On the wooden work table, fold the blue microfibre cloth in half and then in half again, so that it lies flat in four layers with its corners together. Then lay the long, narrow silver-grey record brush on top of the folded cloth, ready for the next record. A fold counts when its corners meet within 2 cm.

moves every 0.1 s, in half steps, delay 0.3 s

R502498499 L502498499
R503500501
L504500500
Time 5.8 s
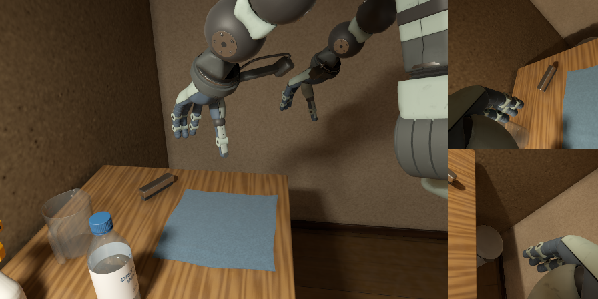C527 R544567435500600500441500581081t513490603i518589604m503589605r489590602e615484427 L490553367499600500560500420081t513510603i518411604m503411605r489410602e556472361

Re493494504 L504500500e491490505
Re488488504 Le484484504
R504500498e487486505 Le481480503
Re485486506 Le479480504
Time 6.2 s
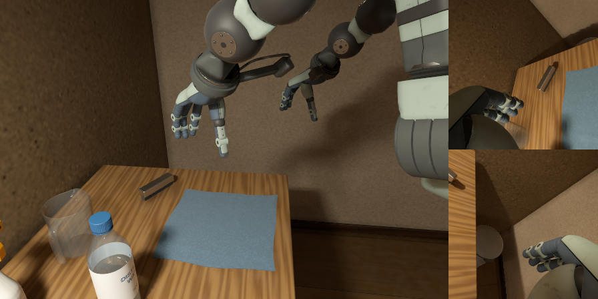C527 R544567436500600500441500581081t513490603i518589604m503589605r489590602e615484427 L491554367500600500560500420081t513510603i518411604m503411605r489410602e556472361

Re482484505 Le476476506
Re482482505 Le471474506
Re480482506 Le469474505
R502500499e479482507 Le468472503
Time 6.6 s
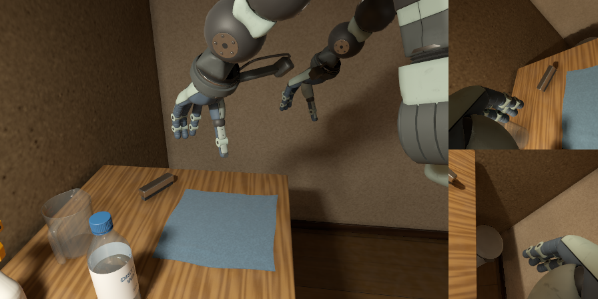C527 R544567435500600500441500581081t513490603i518589604m503589605r489590602e612481428 L490553367500600500560500420081t513510603i518411604m503411605r489410602e553467361

Re478482505 Le466472504
Re479482504 Le464474505
Re479482504 Le463476503
Re479484504 Le462476502
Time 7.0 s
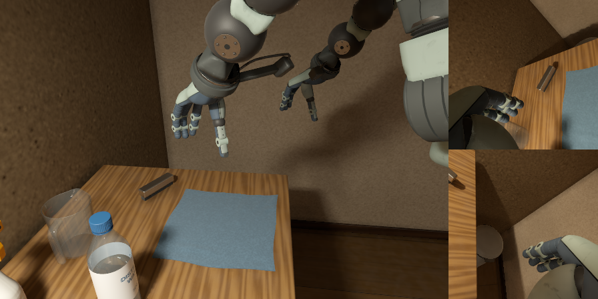C527 R544567435500600500441500581081t513490603i518589604m503589605r489590602e608476429 L490553367500600500560500420081t513510603i518411604m503411605r489410602e547461362

Re479484504 Le462478502
Re479486504 Le462480502
Re481486503 Le464482501
Re483488502 Le467484501
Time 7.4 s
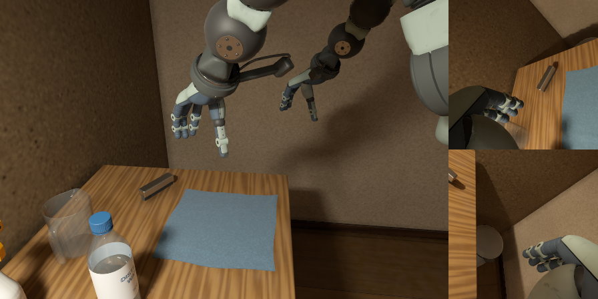C527 R544567435500600500441500581081t513490603i518589604m503589605r489590602e604472430 L490554367500600500560500420081t513510603i518411604m503411605r489410602e539455363

R504498500e486490503 L504496498e473488500
Re489492501 Le478490500
Re492494502 Le485494501
R502496499
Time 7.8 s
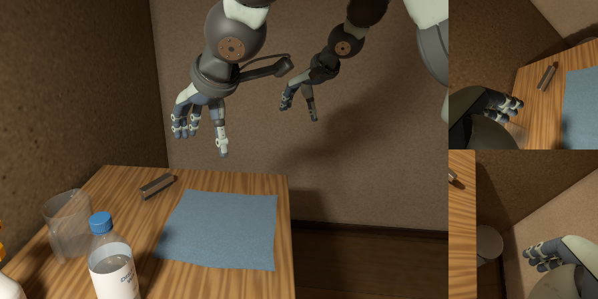C527 R544567435500600500441500580081t513490603i518589604m503589605r489590602e599469430 L490554367500600500560500420081t513510603i518411604m503411605r489410602e532451362

Re496498502 Le494498501
hold
R504498500
hold
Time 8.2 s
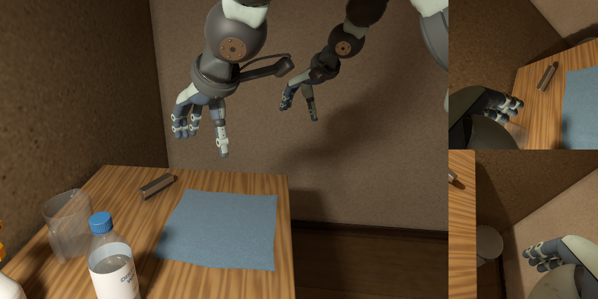C527 R544567435500600500441500581081t513490603i518589604m503589605r489590602e598467431 L490554367500600500560500420081t513510603i518411604m503411605r489410602e528449362

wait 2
Lm500503500
Li498500500m500520498r500513501
Li496500500m501543483r500537494
Li496500500m502547463r502553471
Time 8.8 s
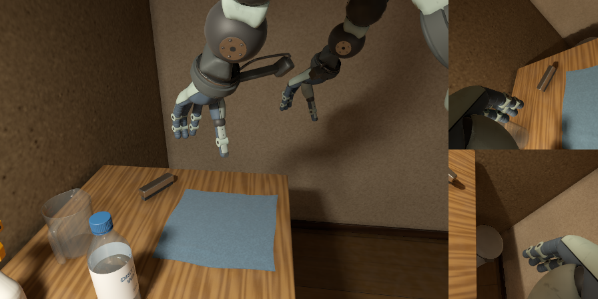C527 R544567435500600500441500581081t513490603i518589604m503589605r489590602e597467431 L490553367500600500560500420081t513510603i518411604m503411605r489410602e528449362

Li497500500m501530463r502541456
Lm501511476r502520463
Lr501504482
Lm500501495r500501494
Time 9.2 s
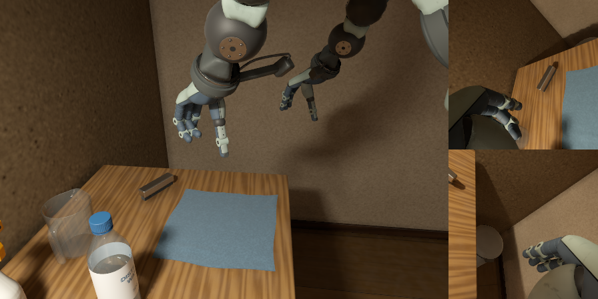C527 R544567435500600500441500581081t513490603i518589604m503589605r489590602e597467431 L490553367500600500560500420063t513510603i514411604m504458580r490457587e528449362

Lr500500496
Rm500497500
Ri498500500m500480498r500487501
Ri496500500m501457483r500463494
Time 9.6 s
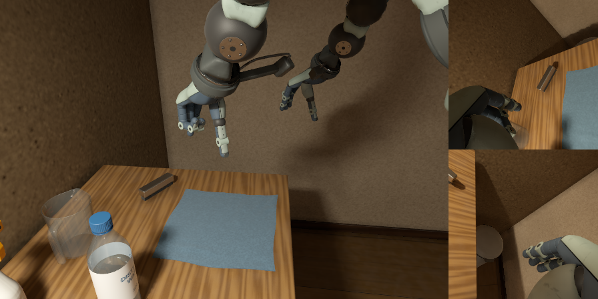C527 R544567435500600500441500581081t513490603i518589604m503589605r489590602e597467431 L490553367500600500560500420061t513511603i513411604m505463564r492467558e528449362

Ri495500500m502453463r502447471
Rm501470463r502458456
Rm501489476r502482463
Rr501496482
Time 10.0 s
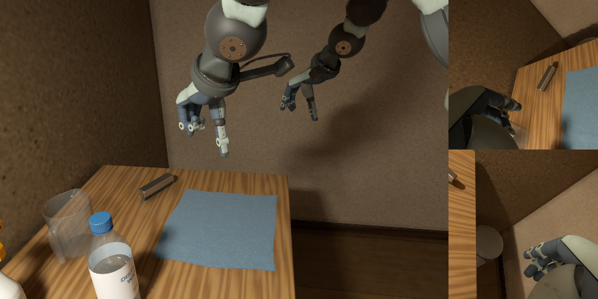C527 R544567435500600500441500581071t513490603i515589604m504557597r489564601e597467431 L490553367500600500560500420061t513511603i513411604m505463562r491467556e528449362

Rm500499495r500499494
Rr500500496
Le500496491
Le502488474
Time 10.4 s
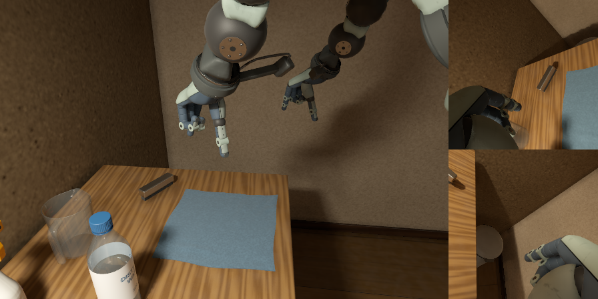C527 R544567435500600500441500581060t513489603i513587604m505537565r492534559e597467431 L490553367500600500560500420061t513511603i513411604m505463562r491467556e528449362

Ri500499500 Le502486465
R497514495500494500500t500503501i500496501e493518513 L513516502500494500500t500496501i500503501
R488536486500484500500t500507501i500493501e486546530 L523546509500484500500t500493501i500507501
R478556484499474503500t500510501i500493500e485566540 L531570516498478501500t500490501i500510501
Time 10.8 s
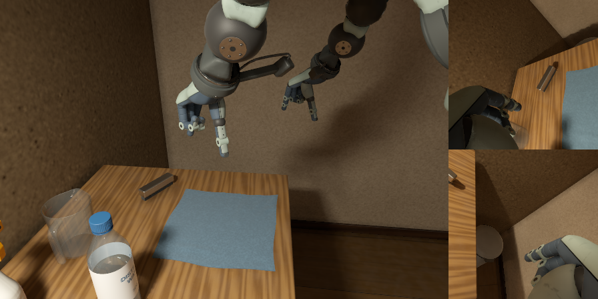C527 R544567436500600500441500581060t513489603i513587604m505537562r491534556e597467431 L490553367500600500560500420061t513511603i513411604m505463562r491467556e528447359

R475568482499470503500t500511500i500493499e486578541 L536582517498474501500t500490500i500510500
R475570477500468500500t500511500e489584540 L538588516500470500500t500489500i500510500
R475568475500466500500t500511500i500495499e496582536 L541590514500468500500t500489500i500510500
R480556479501470502500t500511500i500493500e502570530 L541576510501472502500t500489500i500511500
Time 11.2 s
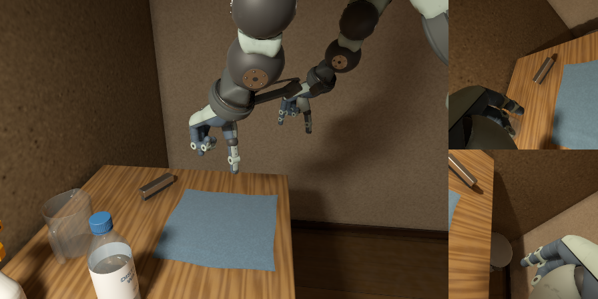C527 R540577432500600500430500571047t513498605i513577607m505537562r491534556e595476436 L495565369499600500569500428048t513502605i513420605m505463562r491467556e522452361

R488540486501476502500t500511500i500491500e504548521 L537556506501476502500t500488500i500511500
R492530489499480503500t500510500i500489500e501532511 L530546502498480501500t500490500
R493528490498482501500t500502500i500496500 L527542500498480501500t500495499i500506499r500500499e578568615
R495522494500484500500t500511498i501487498m500500498r500500498 L524532499500482500500t500503500i499500500e595562604
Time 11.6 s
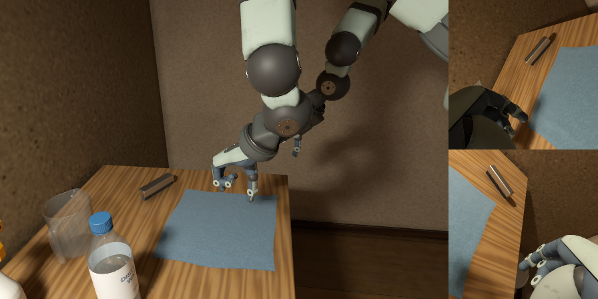C527 R535591428500600500415500553030t513511605i513569606m505537562r491534556e594493444 L503584372500600500584500445029t513489604i513433605m505463562r491467556e514471375

R495516494500486500500t500499500i500498500m501500500r500499500 L521524498500484500500t500502500i500502500e605560589
R496514493498486501500t500502500i500498500m500500501 L520522494500484500500t500498501e614564576
R496514493500486500500t500505499i500494499m500500501r501500500 L520520494501484502500t501491499i501508499m500500499e598564555
R497514495500486500500t500500501i500501500r500501500 L521520498499484503500t500499500i499500500m500501500r500500501e563550530
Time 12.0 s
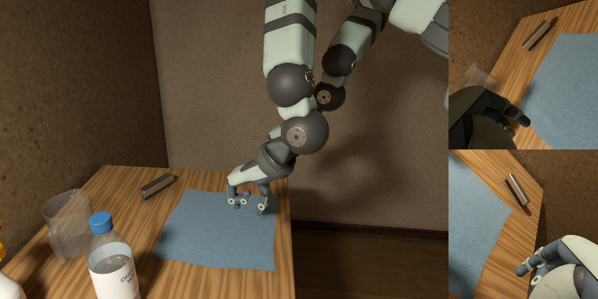C527 R533597426500600500409500541015t513520604i513558605m505537561r491534555e594498445 L509592373500600499590499457021t513484604i513438605m505463562r491467555e528486397

R495520494500484500500t500499500e504522507 L522528500499480503500t500499500i500499500e535550515
R492528493500480500500e506532512 L524538499501476502500i499498501m500500501e524554508
R492534493500478500500t500499500i499502500e505536509 L527542500501476502500e512554505
R494540492501482502500e500538500 L529548499501480502500e491550496
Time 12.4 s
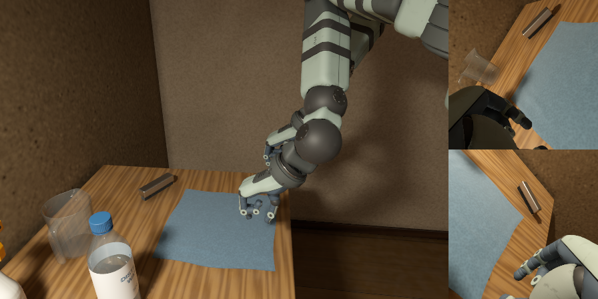C527 R531601425500600500405500531013t513521604i513556605m505537562r492534555e594500445 L514598373501600499595499468015t513480604i513442605m505464562r491467555e547499409

R496546493499488503500 L524552499501486502500e474550489
R499544494 L512550496e462544484
R501534497500500500500e503536496 L503538496e465532485
R502516499e504524503 L501518497e478514489
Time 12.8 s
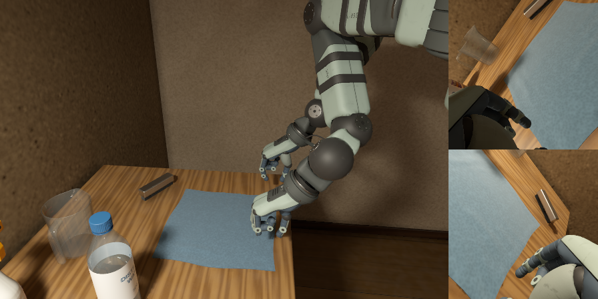C527 R529609424500600500401500516016t513519604i513559605m505537562r491534555e594508446 L520609373501600500599499483016t513481605i513440606m505464562r491467556e549511410

hold
hold
hold
hold
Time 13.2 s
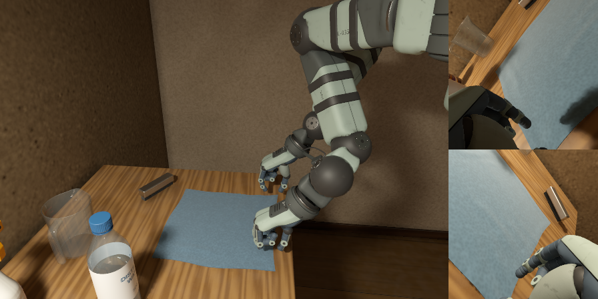C527 R529615423500600500401500516016t513519604i512559605m505537562r491534555e594515445 L520615372501600500599499485016t513481605i513440606m505464562r491467556e543518407

hold
L504498498
hold
R504498500
hold
R502498499
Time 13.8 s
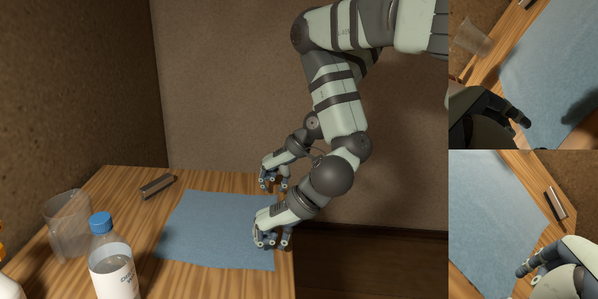C527 R529615423500600500401500516016t513519604i512559605m505537562r491534555e594515446 L521615372501600500599499484016t513481605i513440606m505464562r491467556e543518407

hold
R502510499 L500510500e483504493
R500524500 L498524501e465512485
R498526501 L497526499e463516481
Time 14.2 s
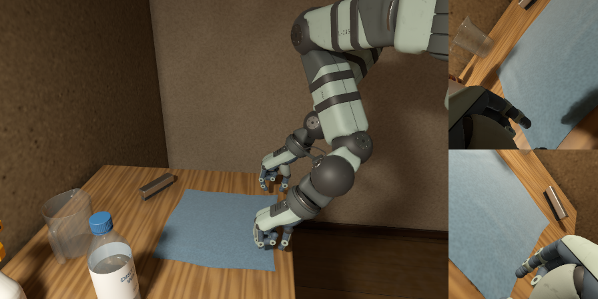C527 R529615423500600500401500516016t513519604i512559605m505537562r491534555e594515446 L521615372501600500599499484016t513481605i513440606m505464562r491467556e543518407

R500520500 L499520498e474514484
R504512498 L502512499e486508491
Le493502495
hold
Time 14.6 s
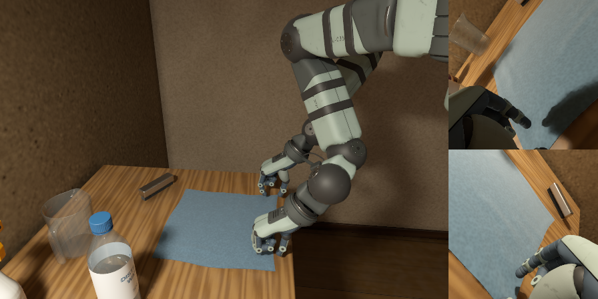C527 R529620424500600500401500516016t513519604i512559605m505537562r491534555e594518445 L520620373501600500599499485016t513481605i513440606m505464562r491467556e538521404

hold
R502502499 L502502499
R502504499e503512501 L502504499
R502502499e507512505
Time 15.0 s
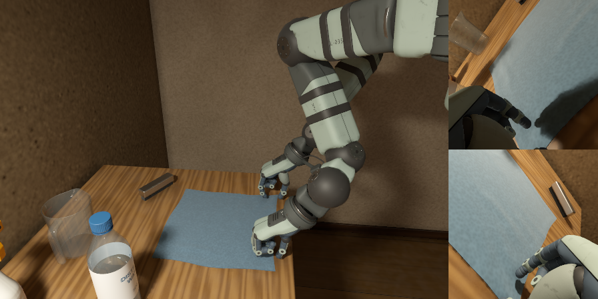C527 R529621423500600500401500516016t513519604i512559605m505537562r491534555e594520444 L520621373500600500599500484016t513481605i513440606m505464562r491467556e536522403

Re504506503
hold
hold
R502502499 L504502498
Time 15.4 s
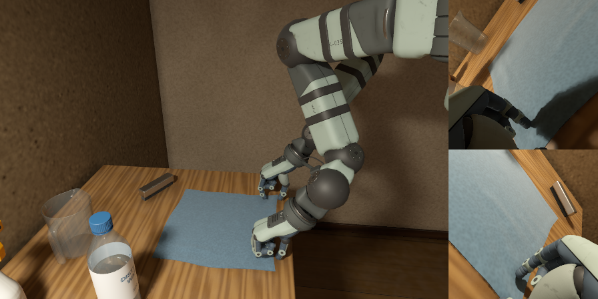C527 R529622423500600500401500516016t513519604i512559605m505537562r491534555e595521444 L520622373501600500599499484016t513481605i513440606m505464562r491467556e536523403

R502504499 L504504498
hold
R502500499
hold
hold
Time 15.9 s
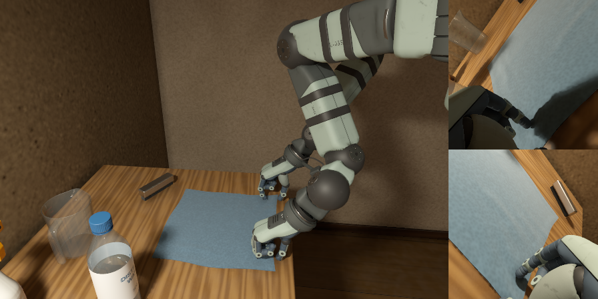C527 R529622423500600500401500516016t513519604i512559605m505537562r491534555e595522444 L520622373500600500599500484016t513481605i513440606m505464562r491467556e536523403

R502500499 L503502501
R502504499 L503504501i500501499
L504504498
L504504498
hold
Lt499500500
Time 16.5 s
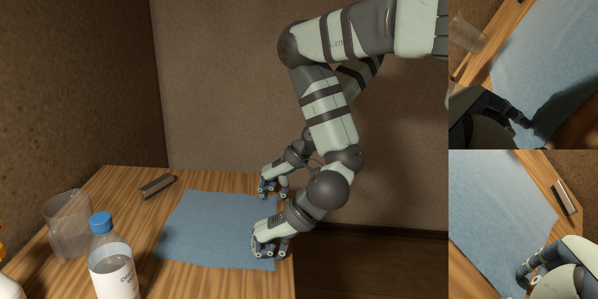C527 R529623423500600500401500516016t513519604i512559605m505537562r491534555e595522444 L520623373500600500599500484016t513481605i512441605m505464562r491467556e536523403

R502500499i500500501 L502502499
R502492499 L502494499i500500501
R502486499 L502484499
R499488498 L498486501
R496494497 L494496501
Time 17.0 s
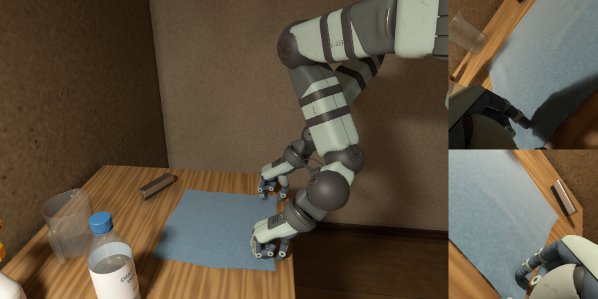C527 R529623423500600500401500516016t513519604i512559605m505537562r491534555e595522444 L520623373500600500599500484016t513481605i513441605m505463563r491467556e536523403

R496504497i500500499 L496506500
R499514498 L500514500
R502510499 L502510499
hold
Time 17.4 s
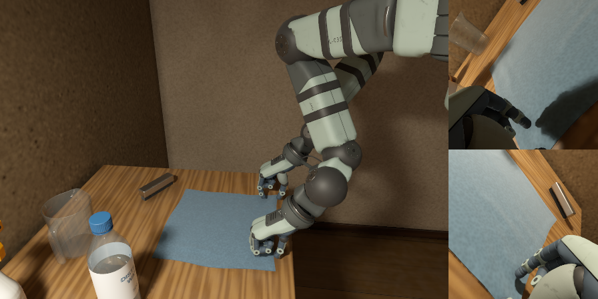C527 R528621423500600500401500516016t513519604i512559606m505537562r491534555e594521444 L519621373500600500599500484016t512481605i513440606m505463563r491467556e535521403

L504502498
hold
Rt500502500 Lt500498500i500503500
R502502499t500505500i500496500 Lt500495500i500506500
Lt500495500
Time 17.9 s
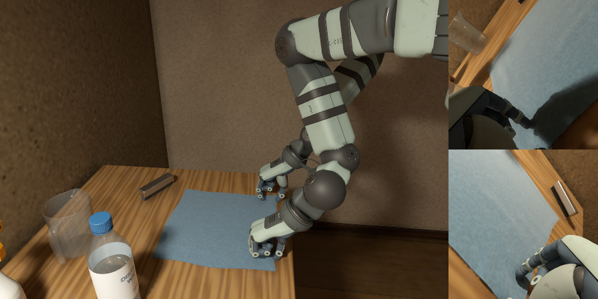C527 R528623423500600500401500516016t513519604i513560605m505537562r491534555e594522443 L518623373500600500599500484016t512481605i513441606m505463563r491467556e535522402

Rt500505500 Lt500495500i500507500
Rt500505500i500496500 Lt500496500i501507500
Rt500505500i500496500 Lt500496500i501508500
Rt500506499i500496500 Lt500496500i501509499
R500502500t500507499i500495500 Lt500495500i501509499
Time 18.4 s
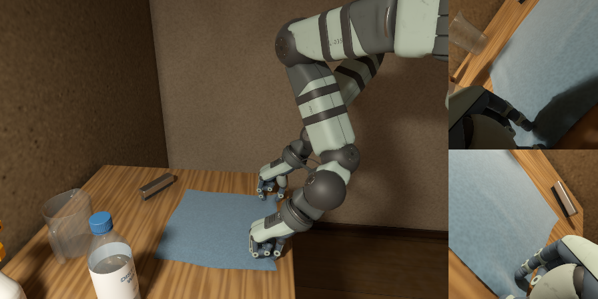C527 R528623423500600500401500516012t513522605i513557605m505537562r491534555e594523443 L518622373500600500599500484009t513476605i513445606m505463563r491467556e535522402

R500500500 Lt500495500i501508499
Rt500504500i501496500 Lt500495500i501507499
Rt500503500i501495500 L504500500t500495500i501507498
Rt500503500i501495500 Lt500494500
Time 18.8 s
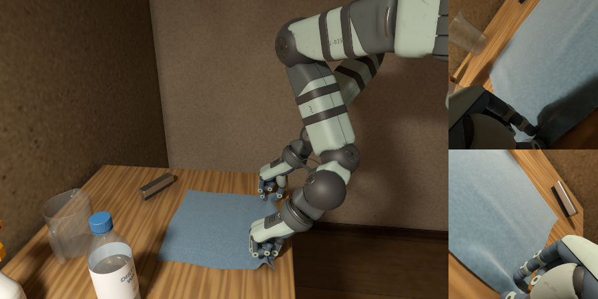C527 R528623423500600500401500516005t513527604i513553605m505537562r491534555e594523443 L518622373500600500599500484001t513471605i513453606m505463563r491467556e535522402

Rt500504500i500495500 Lt500493499
R503498501t500504500i500495500 L504498498t500495499i501505499
R503496501t500504500i501494499 Lt501491497i502510497m500500499r500500499
R502492499t500505500i501493498 L502494499t501486495i502515495m500500497r500500497
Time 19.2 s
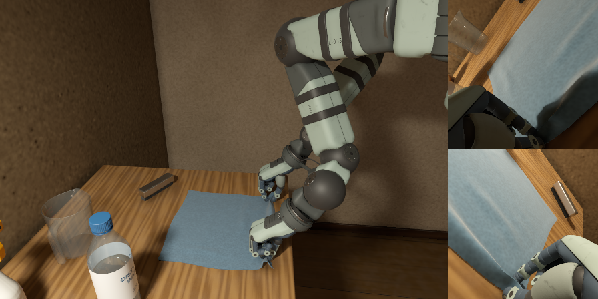C527 R528623423500600500401500516000t513531604i514548606m505537562r491534555e594522443 L518622373500600500599500484000t512468605i514456606m505463563r491467556e534522402

R502486499t500506500i501493498 L502486499t501485494i502515494
R500476500i501496499 L500476500i503515494m500500497
R496470500t500508497i501493498 L496468502m500500497r500500498
R496478500t501514495i502486495m500500498r500500498 L497478499t502483494i500513494r500500498
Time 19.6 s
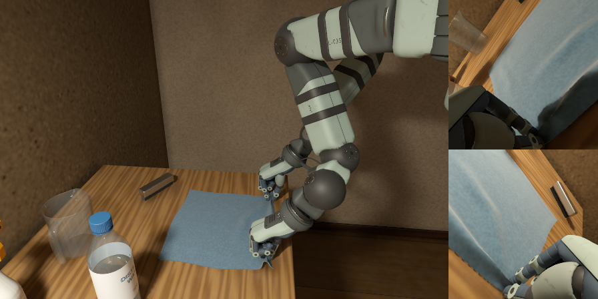C527 R528622423500600500401500516000t513533605i514545606m505537562r491534555e594522443 L518622373501600500599499485000t512468606i514456606m505463562r491467555e534522402

Rt502517494i503483493m500500497 Lm500500497r500500498
Rr500500498 Lr500500498
Rt501518494m500500497r500500498 Lm500500497r500500498
Rr500500498 Lt504483495r500499498
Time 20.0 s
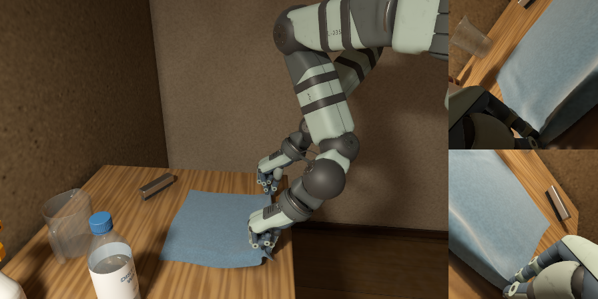C527 R527617423500600500401500516000t512533606i514544606m505537562r491534555e594518444 L517617373500600500599500484000t510469605i514459605m505463558r491467552e534517403

R504498500m500500497r500500498 L504496498m500500498r500499498
R510486497500502500500r500500498 L504486498498502492500m500499498
R516472496501506502500m500500497r500500498 L504474498496506484500r500499498
R523460492501510502500r500500498 L507462496495510478500
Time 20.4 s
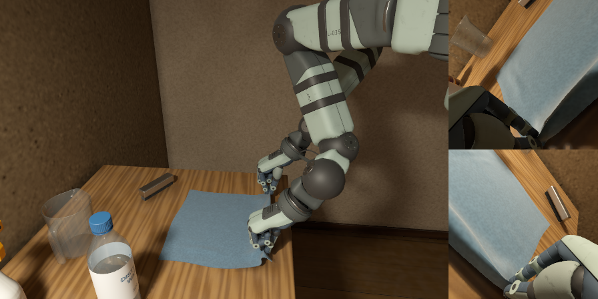C527 R527617423500600500401500516000t512535606i514545606m505537558r492534552e594518444 L517617373501600500599499484000t510468605i514458605m505463555r491466549e534517403

R531454490500514500500m500500498r500501498 L511456494493514474500r500499499
R536452488500516500500m500501498r500501498 L512452498495516473500r500499499
R539452489500518500500r500501498e510474519 L513450500494518471500
R537454489499518498500 L513452500492518472500
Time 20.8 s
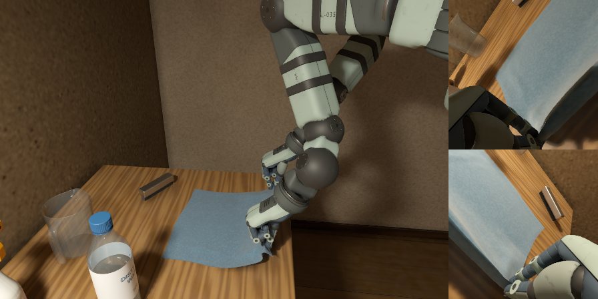C527 R529613423500600500402500519000t512535606i514545606m505537555r492534550e595513446 L518613373508600498598491482000t510467605i514457605m505462553r491465548e525504399

R534456491499516498500r500501499 L514456502492516477500
R526464493500510500500 L510462502495510482500
R514472497 L505472502496506488500
R495484503500502500500 L489484506496504493500
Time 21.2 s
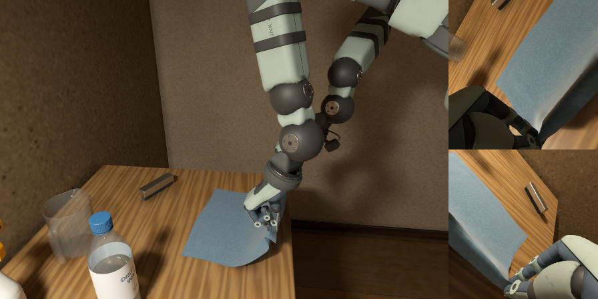C527 R537601420500600500405500533000t512535606i514545606m505538553r491536548e597507450 L520602372529595490590469470000t510467605i514457605m505462553r491464546e514482382

R476496510 L473496509497502495500
R463506515 L461506516498500496500
R456512516 L456512519
R459514517 L459514517
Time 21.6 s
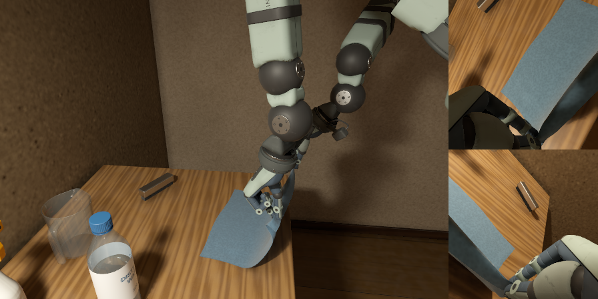C527 R540595419499600500407499537000t512535606i514545606m505538553r491536547e597503450 L521596372537592485585460466000t509467605i514457605m505462553r491464546e513473376

R467512515 L467512515
R481506507 L483506507
L498500501
hold
